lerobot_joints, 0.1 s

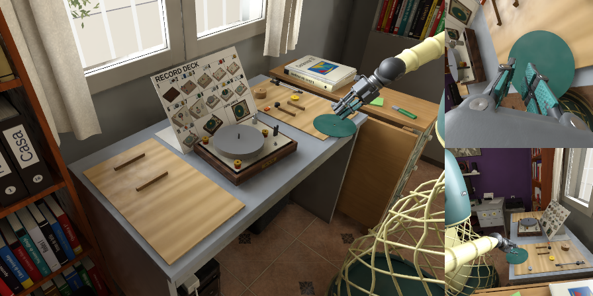R joints 59 63 79 126 33 32 -59, 549 -134 75, 37 53 -76, -43 -62 -65, 22. Torso joints 780. Base. Camera -58 888 734, 64 -46 -61, -59 -81 -1
{"j1.pos": 58.6, "j2.pos": 62.6, "j3.pos": 79.3, "j4.pos": 126.2, "j5.pos": 32.7, "j6.pos": 31.8, "j7.pos": -59.3, "grip.pos": 19, "t1.pos": 779.8, "forward.pos": 0.0, "left.pos": 0.0, "turn_left.pos": 0.0}

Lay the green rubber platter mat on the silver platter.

{"j1.pos": 50.9, "j2.pos": 64.8, "j3.pos": 82.5, "j4.pos": 128.5, "j5.pos": 11.7, "j6.pos": 30.1, "j7.pos": -40.7, "grip.pos": 19, "t1.pos": 779.4, "forward.pos": -0.1, "left.pos": 0.0, "turn_left.pos": 0.0}
